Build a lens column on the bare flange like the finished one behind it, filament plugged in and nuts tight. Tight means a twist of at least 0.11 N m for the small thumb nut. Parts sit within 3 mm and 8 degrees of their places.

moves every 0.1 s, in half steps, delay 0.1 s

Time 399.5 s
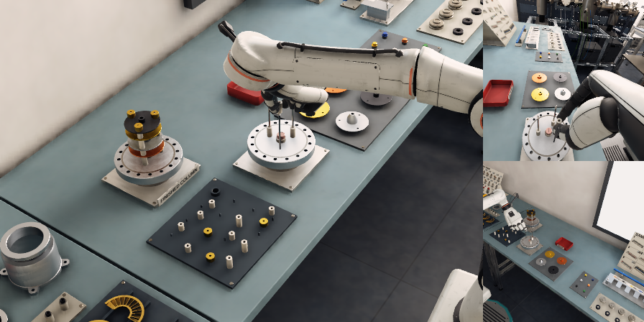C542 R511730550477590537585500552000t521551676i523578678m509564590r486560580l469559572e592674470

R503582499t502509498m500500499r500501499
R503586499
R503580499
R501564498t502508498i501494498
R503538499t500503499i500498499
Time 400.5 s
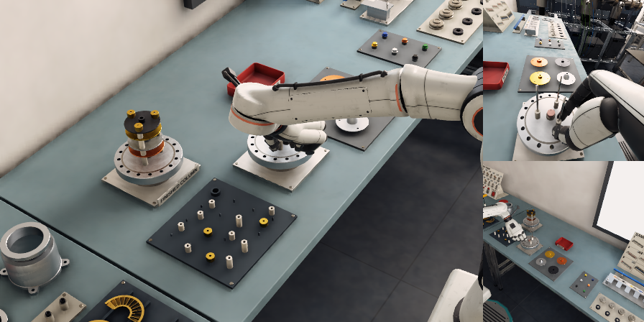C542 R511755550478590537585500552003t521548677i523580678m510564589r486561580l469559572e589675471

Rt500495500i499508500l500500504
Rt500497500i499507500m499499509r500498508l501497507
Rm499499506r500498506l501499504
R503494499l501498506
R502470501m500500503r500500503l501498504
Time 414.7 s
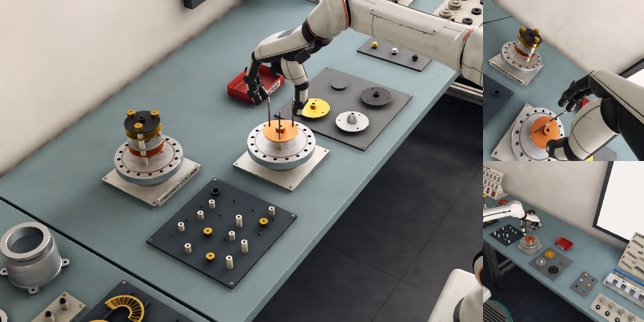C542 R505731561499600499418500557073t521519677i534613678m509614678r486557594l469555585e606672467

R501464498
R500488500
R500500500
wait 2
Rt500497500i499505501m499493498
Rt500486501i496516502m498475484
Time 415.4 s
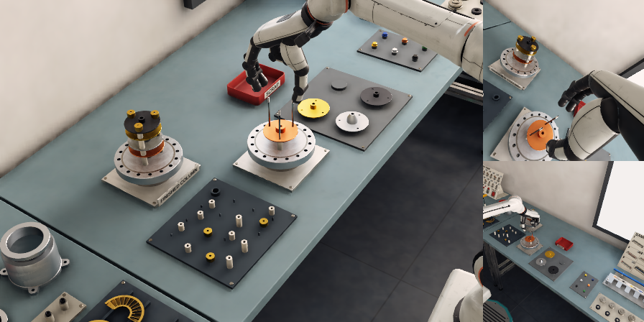C542 R505725561500600498418501557073t521519677i534613678m509614678r486557594l469555585e606672468

Rt500476501i493525501m498457459
Rt500474499i492523499m501460441
Rt500480497i492517496m501481453
Ri497508497m501497477
Ri498504499m501499490
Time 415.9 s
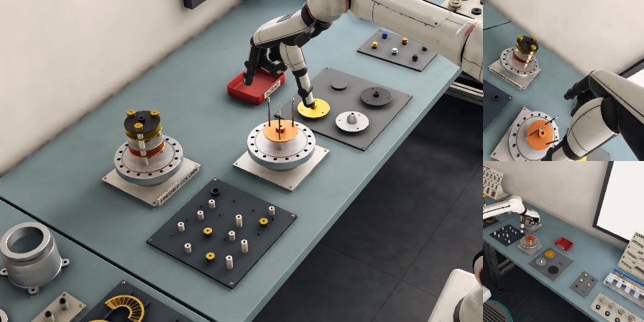C542 R505725561500600498418501557094t521488676i524644678m508563615r486557594l469555585e606672468

Ri499503499
R502496497500498500500t500502501i498497501
R500480484496492502500t500508501i499489501
R500468468493484505500t500511501i500490501
R499486442489478507500t500513501i500490500
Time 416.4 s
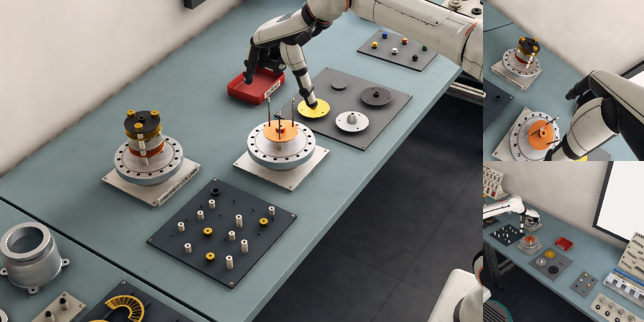C542 R504723559499600497416501555093t521487676i521641678m509562606r486557594l469555585e606672467

R494518421483472509500i500489500
R494546418482470508500i500488500
R493562427480470507500t500503498i500488500
R495572433480470507500t500509499i500488500
R494574437478470506500t500511500i500488500
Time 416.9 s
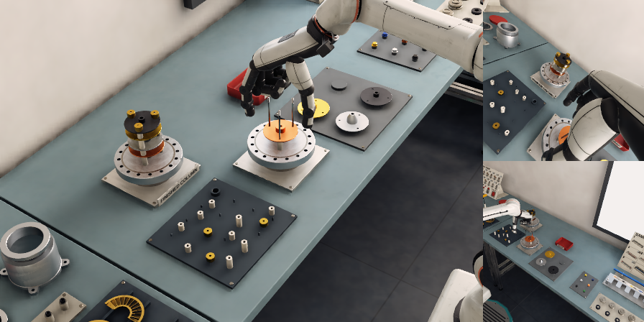C542 R502729540495599484405500532070t521501677i521622678m509562606r486557594l469555585e609672464

R494574437478470506500t500512500i500488500
R492576440479470504500t500512500i500488500
R494578446478470502500t500511500i500488500
R493578455478470502500t500511500i500488500
R495574472481476501500t500510500i500488500
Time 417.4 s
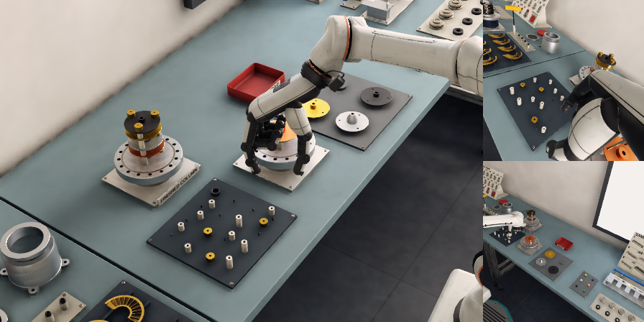C542 R500749522499594466400500504041t521520677i521602678m509562605r486557594l469555585e605672469

R497562489487482499500t500511500i500494500
R501534498t500511500i500495500
R503510499497498501500t500511500
Rt500500499
Rt500506498i501491497m500500498r500500498l501500498
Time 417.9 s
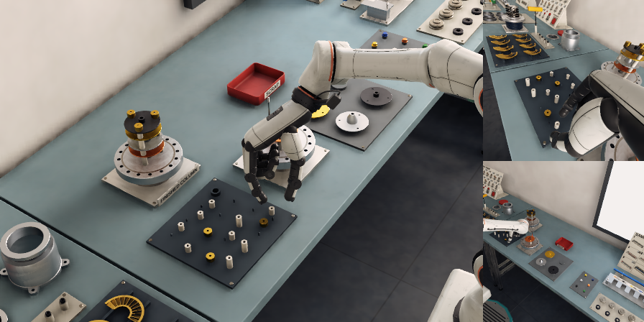C542 R499762518504590457401500490018t522537677i522590678m509562605r486557594l469555585e598674477

R501502498t500502500i500500499m499500500r500500501l501500500
R496514495r500500501
R491526492t500502501i499505501m500500501r500500501
R492530493t500501500i500501501
R498526496t500506499i500495499m500499496r500500496l500501497
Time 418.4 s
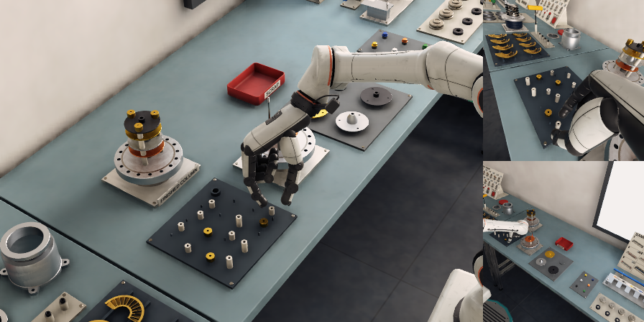C542 R498765517504590457400500490013t522541676i522589677m509562606r486557594l470555585e597674478

R500516500t500502500i499500500m500499500r499500500l500500499
R500506500t500504501i500498501m500500501r500500501l500500501
Ri500499501
R500504500t499504500i501496500
Rt499507499i501495500
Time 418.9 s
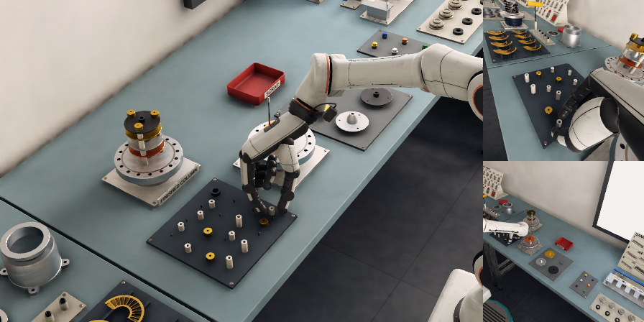C542 R498769517504590457400500490008t523545677i522586678m509562605r486557594l470556585e596675479

R499506497i500495500
Ri500495500
Rt498504500i500495500
Rt498502499i500498499
R503502499t499506498i501495498m500500498r500500498l501500498
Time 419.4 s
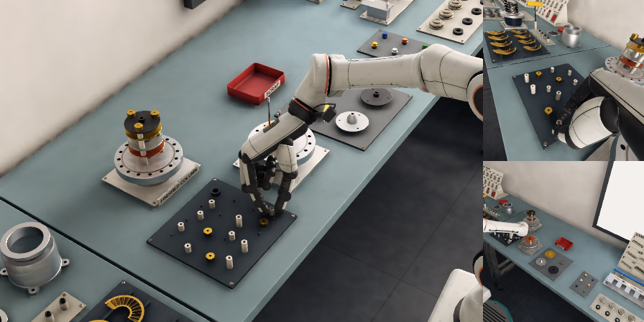C542 R497769516504590457400500490001t523549677i523580679m509562605r486557594l470556585e596675479

R503494499t499509497i501492497m500499495r500500496l501501496
R502472501t499510497i501491497r500500496
R502444505500498500500t500506498i501494498m500500495r500500496l501501496
R504420518500496500500t501503499i500497499m500500495r500500496l501501497
R503410531500496500500m500500496r500500496l500501497
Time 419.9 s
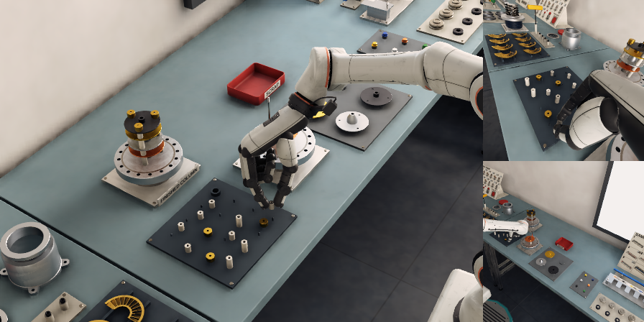C542 R498763517504590457401500490000t521551676i523579678m509561600r486557589l470557580e597674478

R501410542500496500500t502505499i501496498m500500496r500501496l500500497
R503414548498496499500t502506499i501495498m500500496l500501497
R503414552498496499500t502507498i501494498m500500496r499501497l500501497
R503414555498494499500t502508498i501493498m500501496r499501497l500501497
R502420561i501491498r500501497
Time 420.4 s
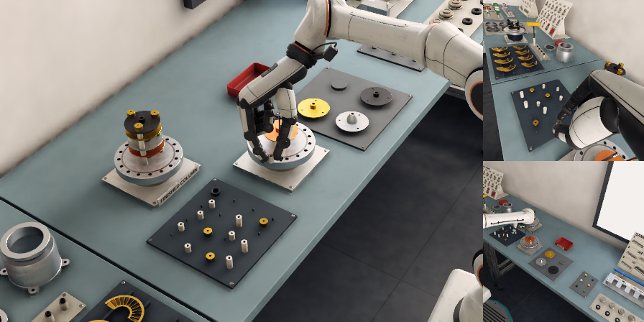C542 R498739528505590457401499486000t522551676i523579678m509562593r486558583l470558575e595675482

R502432570498496499500i501491497m500502498r500502498l500501498
R500450581498496499500t501508498m500501498
R500472590500496500500t502509498r499502499
R503492596500496500500
R506506595498496499500
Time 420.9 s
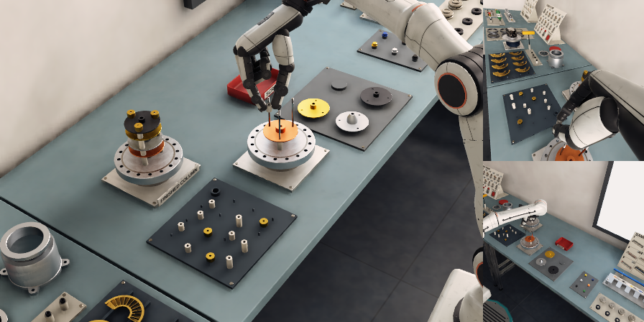C542 R498723548507590457402499483000t522551676i523579678m509564589r486560580l469560572e586683499

R503524571498496499500
R501536542
R501524514
hold
Rt502508498i501493498r500501499
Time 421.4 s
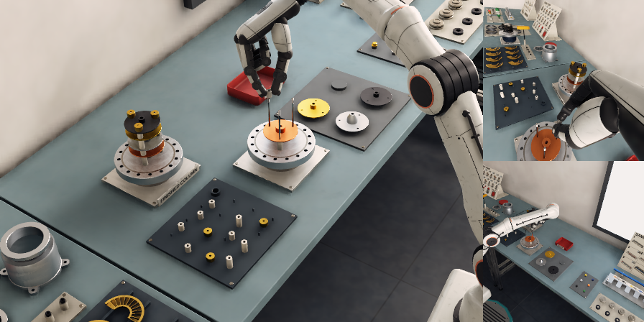C542 R498728564508590457402500480000t522551676i523579678m509564589r485561580l469560572e580695514

Rt502505499i501496499
R501500498t501503499i500497499m500499502r500500501l501499502
R500502500m500499504r500499503l501499503
R499504502m500499504r500499503l501499503
R499508502m500500503r500499502l501499502
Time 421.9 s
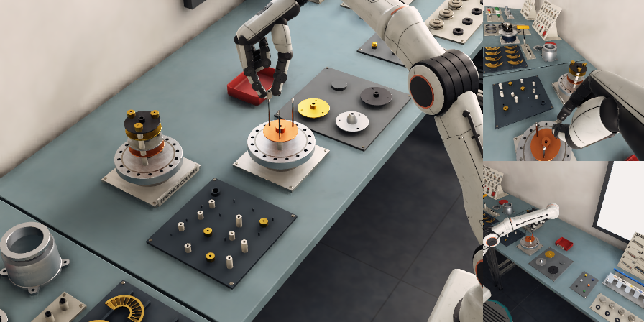C542 R498729565508590457402500480000t523551677i523580678m509563591r486560581l469559574e580695514

R501512498
hold
hold
hold
hold
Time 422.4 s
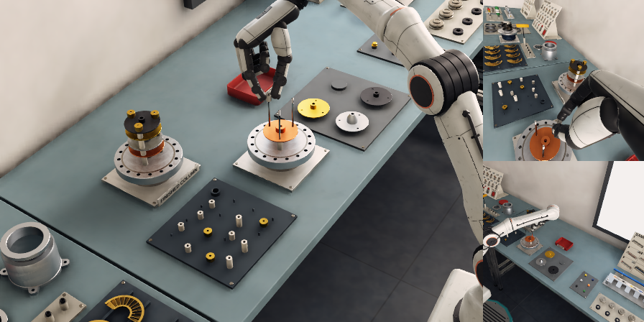C542 R498731565508590457402500480000t523551676i523580678m509563594r486559583l469558576e580695514

R501518498
R499540497
R499558497
R499564497t501504499m500500501r500500501
R501560498t501506499i500495499m499500500r499500500
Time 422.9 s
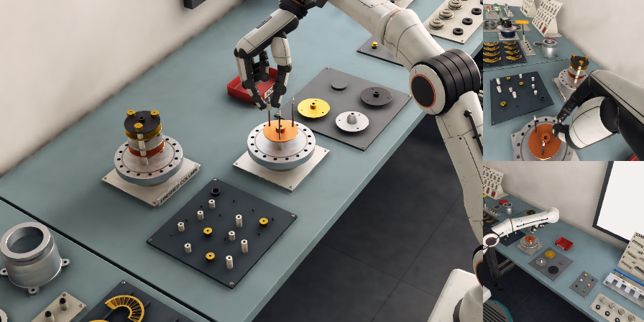C542 R497739565509590457402500480000t523550676i523579678m509563594r486559583l469558576e580694513

R501544498t501505499i500496499m500500499r500500499
R501524498t500502500i500499500m500500499r500500499
Rt500499500i500501500
Rt500498500i500502500
R504500498t500498500i500503500
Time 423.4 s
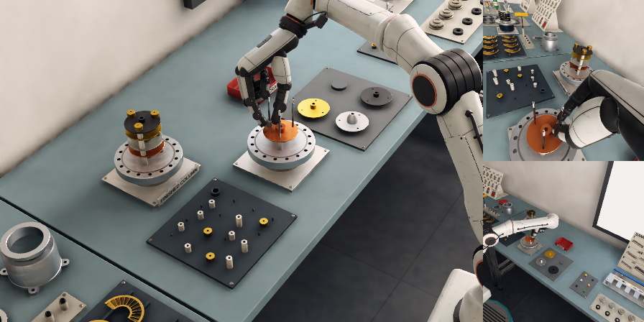C542 R497749565509590457402500480000t523550677i523580678m509563594r486559583l469558576e580694513

Rt500497500
R503498499t499493500i499507500m500500502r500500502l500500501
Rt499492500i499507500m500498505r500499503l500499502
Rt498492500m500498506
R501494498t498495500m500498506r500500503l500500502
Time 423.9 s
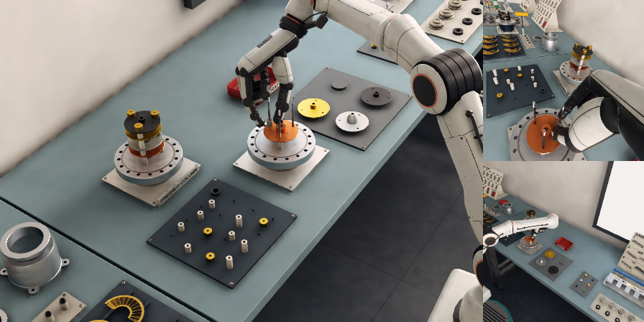C542 R497749565508590457402500480008t523544676i522586678m509562596r486559585l469557577e581693513

R501470498m500499504r500500503l501500502
R501440498t499501500i499501500m499500503r500500503l501500502
R501410498t500503500m499501503r500500503l500500502
R501400494r500500503l500500502
R485422471500510500500m500501502r500500503l500500502
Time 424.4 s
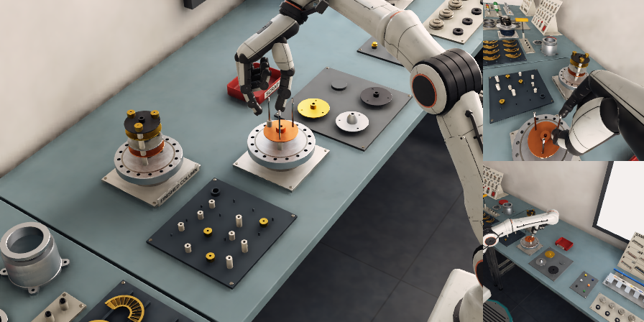C542 R497737565508590457402500480012t521541676i522590678m509561603r486558590l469557580e580694513

R465454444498522499500t500501500r500499502l501500502
R455494426500526500500m500501501r500499502l501500502
R450522421500528500500l501499502
R449544423500530500500
R447552424501532503500
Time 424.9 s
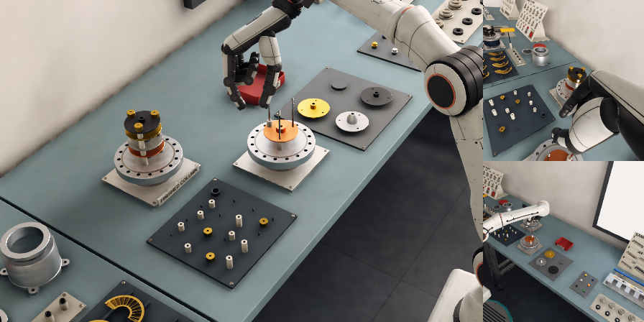C542 R488729551501590456400501498011t521543676i521590678m509562605r486557594l470556584e584684499

R449552420502532504500
R452548422503530502500
R450548421502530501500
R449554420502532501500
R451562424501532503500
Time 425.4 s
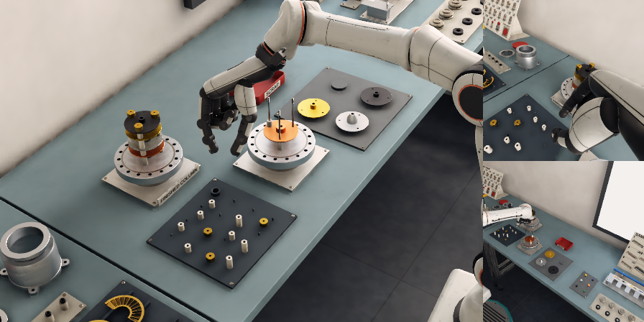C542 R474742531490590457403501525011t521543676i521590678m509562606r486557594l470556584e591676481

R457572430502530504500
R473574450503526502500
R488566473502520501500
R499538490
hold
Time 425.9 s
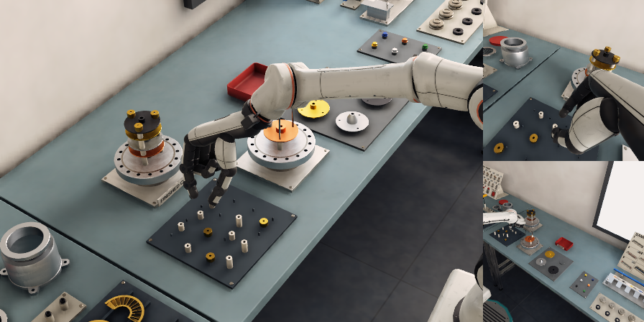C542 R464760517480590462412500547011t521543676i521590678m509562606r486557594l470556584e594674473

hold
R503500499
hold
R497512498
R489524496
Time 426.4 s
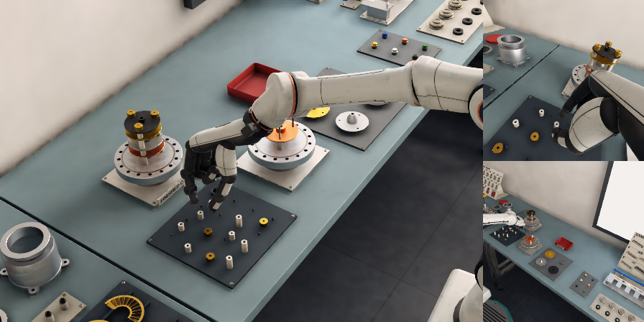C542 R464762517479590462413500549011t521543676i521590678m509562606r486557594l470556584e594674473

R490532497
R498526499t500501500i500497500
R502516501t500504500i501494500
R502506501i501494500
Rt500504500i501494500
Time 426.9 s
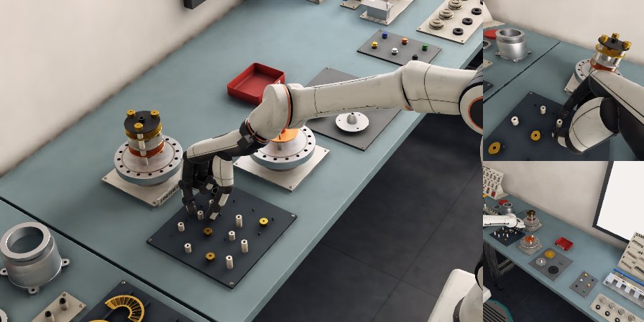C542 R462769516479590462413500548008t522545676i522587678m509562606r486557594l470556584e591675475

R503504499t499504500i500494500
Rt499504500i500494500
Rt499505500i501494500
Rt499506500i501494500
Rt499504499i500496499m500500499
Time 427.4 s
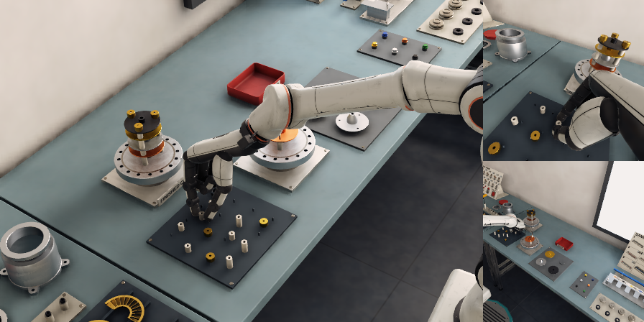C542 R463769516479590462413500549001t522548677i523579679m509562606r486557594l470556584e591675475

Rt500507497i501493497m500500497r500500497l500500498
Rt500511496i502490496m500499495r500500496l501500496
Rm500500495r500500496l501501496
Rt499512497i501490497m500500495r500500496l501501496
Rm500500496r500500496l501501497
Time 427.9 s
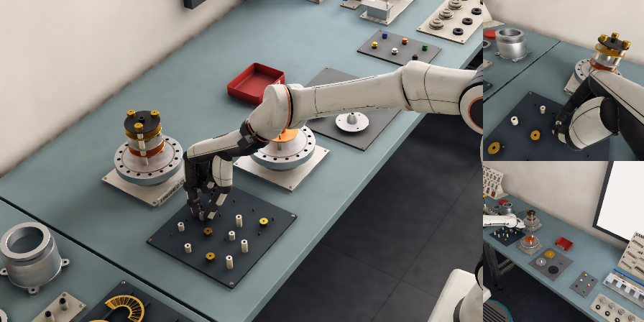C542 R463769516479590462413500549000t523549677i523576678m509562601r486557590l470556581e591675475

Rm500500496r500501496l500501497
R500500500i502490496m500500496r500501496l500501497
R500494500m500500496r499501496l500501497
R504474500500504500500m500500496r499501496l500501497
R510448503502508501500t500508498i501492498m500501496l500501497
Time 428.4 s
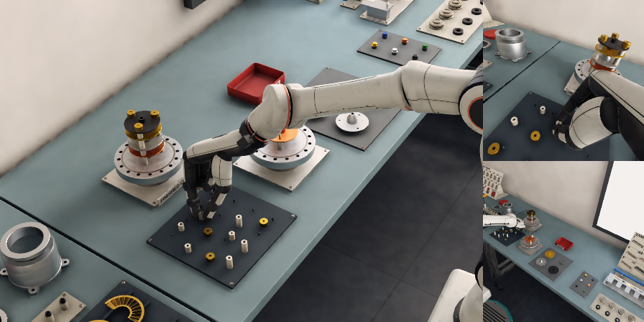C542 R462769516479590462413500549000t522550677i523577678m509562594r486558584l470558575e591675475

R525430517502512501500i501491497r500502498l500501498
R544426532500518500500t501510497i502490496m500502498r500502498
R557430549500520500500t501511497i502489496
R560438560500520500500r500501499
R564446562498520499500
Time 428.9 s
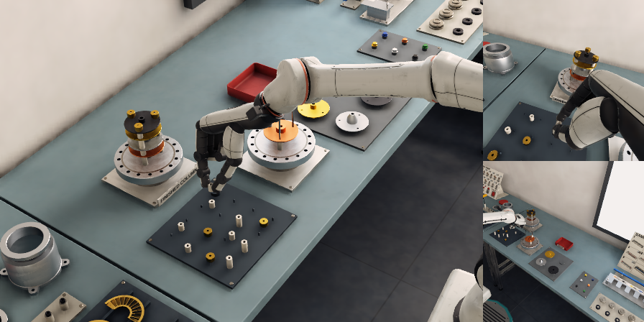C542 R469754521474590465419499559000t522550677i523577678m509564590r486560580l469559572e601673469

R566448558499518497500
R569448557501518498500
R568446559501520498500
R565446560501520498500
R565444560501520498500
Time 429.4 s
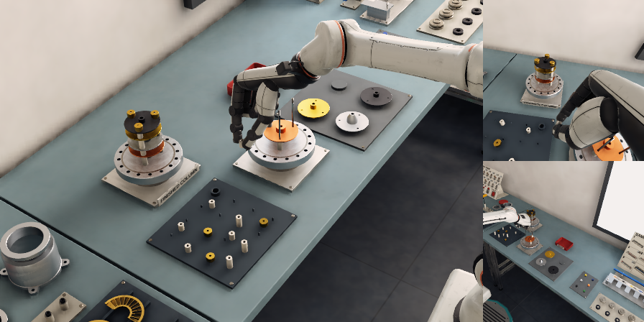C542 R488737540466589471433499574000t522550677i523577678m509564589r486561580l469559572e610672463

R566448563499520497500
R569452565500520496500
R569464565502520497500
R572474564501520498500
R554502547501516498500
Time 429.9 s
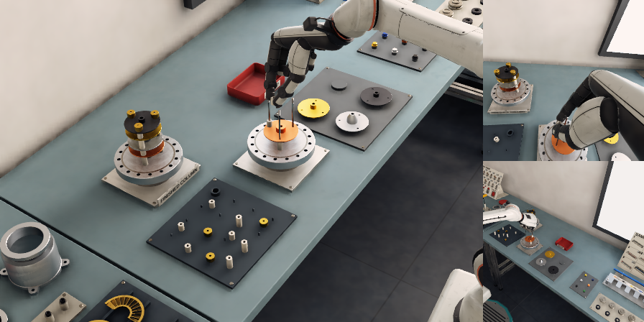C542 R506724558462590478449499586000t522550677i523577678m509564589r486561580l469559572e613672459

R532526529501512498500
R514528512
R505512503t501509497i501491497
Rt502508498i501492498
Rt501505499i500495499
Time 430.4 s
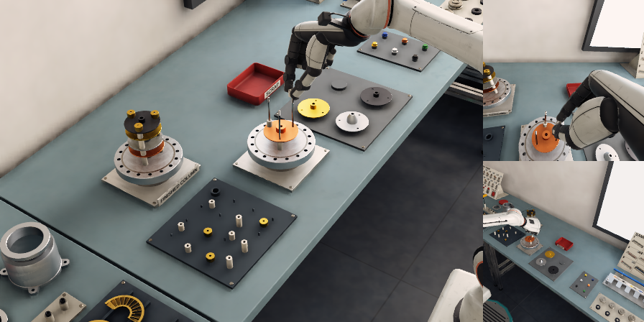C542 R515728565460590481456500590000t522550677i523577678m509564589r486561580l469559572e613672458

Ri501494498m500499503r499500502l501499502
R502504501m500499504r500499503l501499503
R502508504m500499504r500499503l501499503
R502512504
R502514501
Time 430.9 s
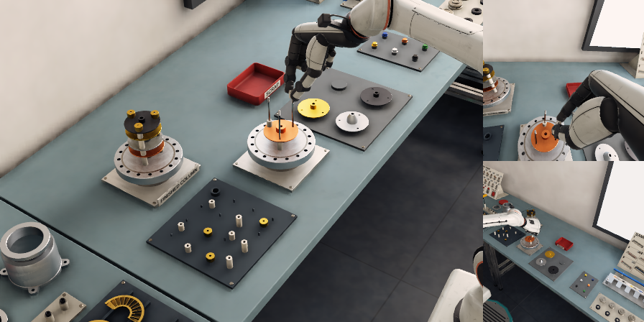C542 R515729566461590481456500590000t523549677i523577678m509563593r486560583l469558575e613672459

R502510501500502500500
hold
hold
R501520498
R499542497
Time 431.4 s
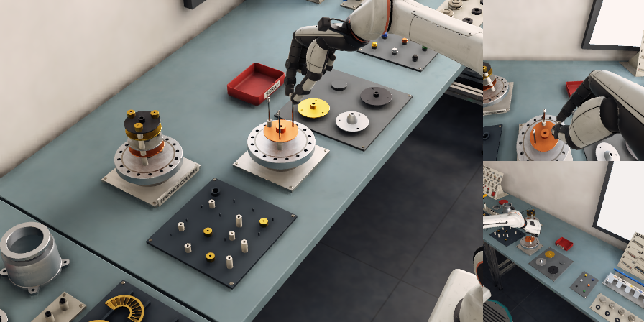C542 R515731566460590481457500590000t523549677i523577678m509563594r486560583l470558576e613672459

R499560497t501507498m500500501r500500501l500499501
R499564497
R501560498t501508498i501494498m500500499r500500499l501500500
R502548497t501506498i501495498m500500499l501501499
R501528498t500502500i500498500r500500499l500500499
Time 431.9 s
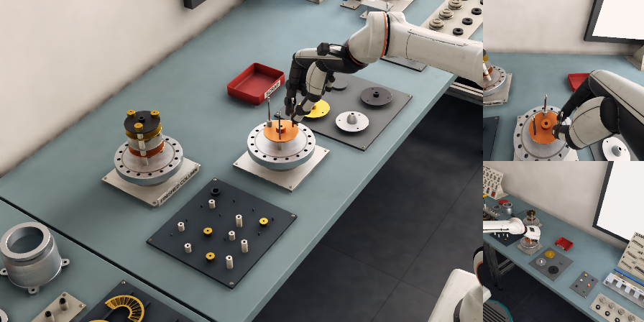C542 R515745566461590481457500590000t522550677i523577678m509563594r486559584l469557576e612672460

R500510500t500499500i500501500m500500501r500500501l500500501
Rt500498500r500500501
R498502499t500497500i500502500
Rt500497500i500502500
Rt500494500i499507499m500499501r500499501l500499501
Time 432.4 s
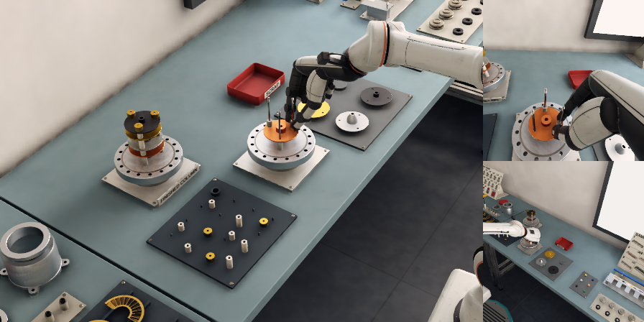C542 R515749566460590482457500590002t522548677i523579679m509563595r486559584l469558576e612672460

R501500498t499491500i498511499m500500503r500498504l500499502
Rt499491500i499508500m500500503r500497505l500500504
R503494499t498493500m500500503r500498504l500501504
R502468501t499500500m500500503r500500503l500500502
R503438502t500505500m499499507r500501504l501498504
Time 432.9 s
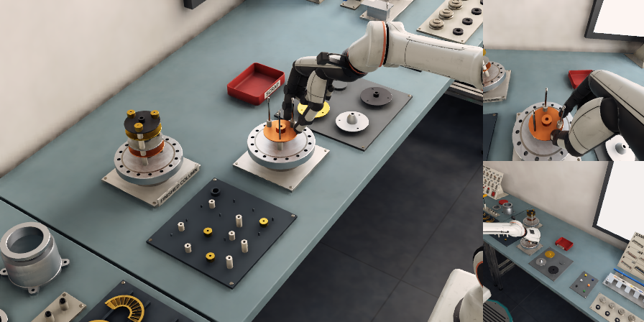C542 R515749565461590481457500590016t521538676i522589678m509563598r486556589l469557581e612672460

R503412499t501506499i500497499m499499505l501498503
R499402493500502500500t500502500i499500500m500500504
R484420479500514500500t500501500
R467448465498526499500m500500501
R454478455498530499500
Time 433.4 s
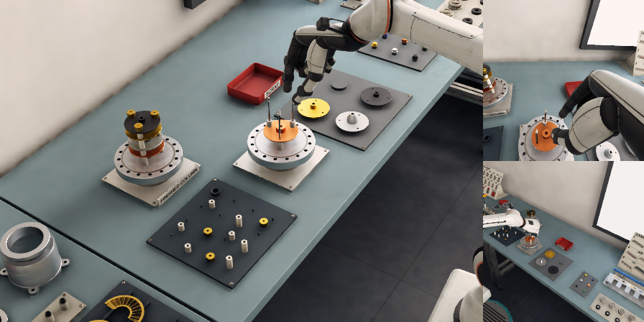C542 R514728564459590484461499592012t521543676i522589678m509562605r486557593l470555584e615672457

R448494450500532500500
R447508447501532498500
R446518444500532500500
R447528447500532500500
R448538445500534500500
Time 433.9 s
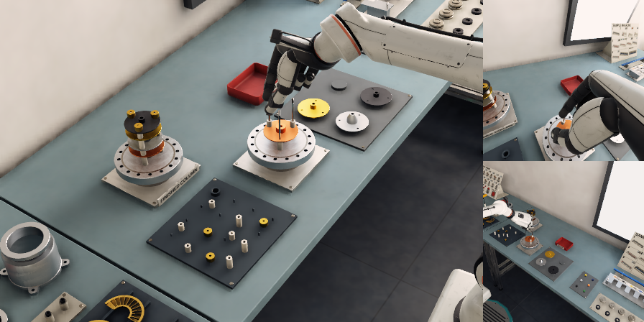C542 R503726552457590495488500599011t522543676i522589678m509562606r486557593l470555584e618672457

R450544446500536500500
R449546448498536499500
R446548449497538501500
R447550452498538499500
R447552452498536499500
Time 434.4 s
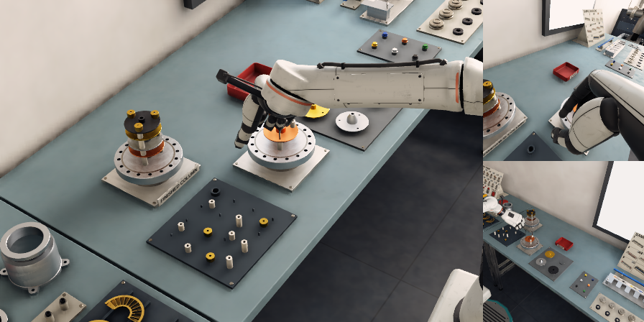C542 R489738536458590512526499597011t522543676i522589678m509562606r486557593l470555584e607672464

R445552451498536499500
R445554451497536501500
R452560455497536501500
R463564463498534499500
R478564478498528499500
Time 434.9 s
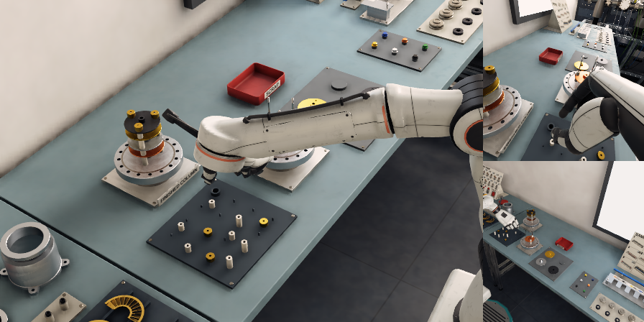C542 R475752523464590526558499582011t522543676i522589678m509562606r486557593l470555584e580677466

R491552492497520501500
R500526500497510501500
hold
R504498500
hold
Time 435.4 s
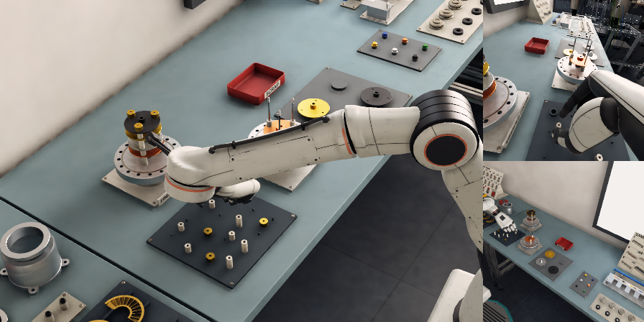C542 R472762519469590531570499571011t522543676i522589678m509562606r486557593l470555584e568683465

hold
R506512506
R508524509
R508528507
R506522501t500502500i501497500
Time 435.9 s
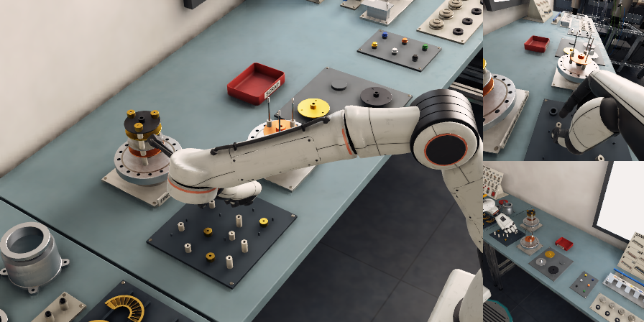C542 R473765520469590531570499572011t522543676i522589678m509562606r486557593l470555584e568683466

R504514500t500504500i501495500
Ri501494500
R503500502t499503500i500495500
R503502502t499503500i500495500
Rt499503500i500495500
